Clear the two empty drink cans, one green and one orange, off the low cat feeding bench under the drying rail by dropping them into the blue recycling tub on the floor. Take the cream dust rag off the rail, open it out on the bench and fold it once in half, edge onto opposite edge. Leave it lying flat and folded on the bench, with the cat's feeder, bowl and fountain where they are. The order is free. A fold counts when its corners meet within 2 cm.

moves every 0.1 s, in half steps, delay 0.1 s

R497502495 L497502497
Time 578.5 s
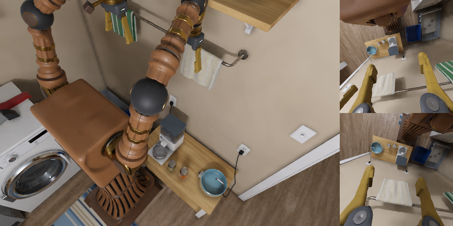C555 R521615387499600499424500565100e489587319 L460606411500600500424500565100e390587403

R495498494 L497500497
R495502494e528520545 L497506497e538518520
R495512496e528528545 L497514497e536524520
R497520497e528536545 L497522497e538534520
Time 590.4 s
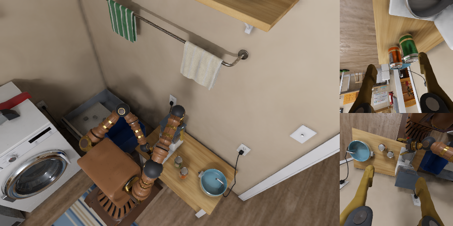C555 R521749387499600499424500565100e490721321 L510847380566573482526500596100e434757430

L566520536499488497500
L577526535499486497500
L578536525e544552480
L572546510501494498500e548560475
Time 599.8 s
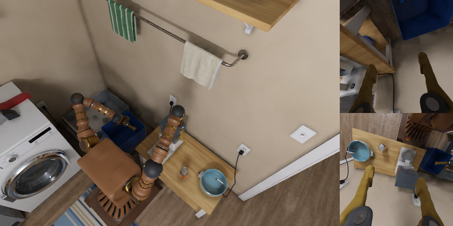C555 R521749387499600499424500565100e490722321 L439852461538588527440501580100e351766457

L595474394505530485500
L595480392505530485500
L597482392505530485500
L598484390505532485500
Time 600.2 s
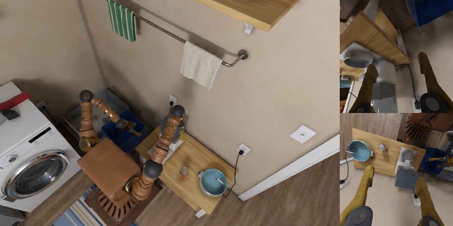C555 R521749387499600499424500565100e490722321 L452848446547585524452502588100e369760459

L598484390505532485500
L598484390505532483500
L597484392505530483500
L597486392504530482500
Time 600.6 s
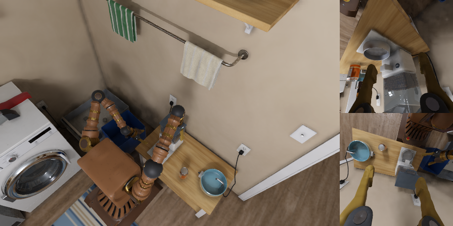C555 R521749387499600499424500565100e490722321 L469845429557580517468502595100e391758458

L599488393504530482500
L601494394502532480500
L602498396503532478500
L602504396501532477500
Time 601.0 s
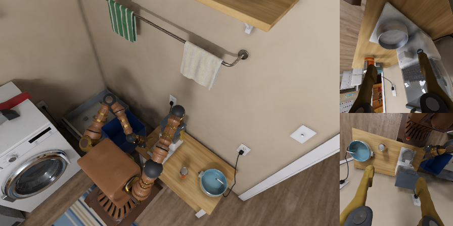C555 R521749387499600499424500565100e490722321 L487843409567574507488501599100e410761453

L604508399500530475500
L603516400500530473500
L604522403498532472500
L604524405496532472500
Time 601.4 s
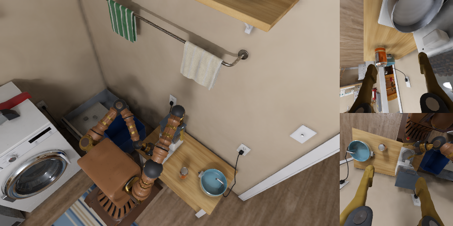C555 R521749387499600499424500565100e490722321 L502844394575566497503501600100e426770447

L601526408496530472500
L589524417496528472500e544628487
Re516508528 L574520431497522476500e524652497
L552514456499516483500e505642506
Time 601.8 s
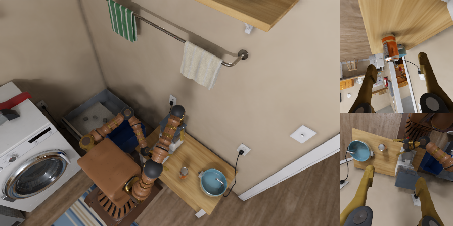C555 R521749387499600499424500565100e490722321 L521849376583552480523501597100e438786442

L528510477
hold
hold
hold
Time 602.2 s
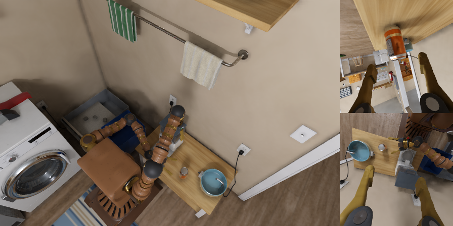C555 R521749387499600499424500565100e490721321 L528851370585546473530500595100e439803442

hold
hold
hold
R504496499499494491497 L519508493
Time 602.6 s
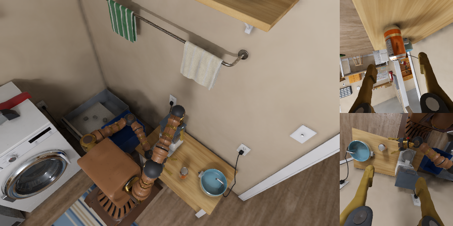C555 R521749387499600499424500565100e490721321 L528851370585546473530500595100e439804442

R513494504498488480492 L538520487
R522490509496480472500 L557530480498500499500
R528488511496476465495 L563534480
R532486512496472461500 L566534477e528544452
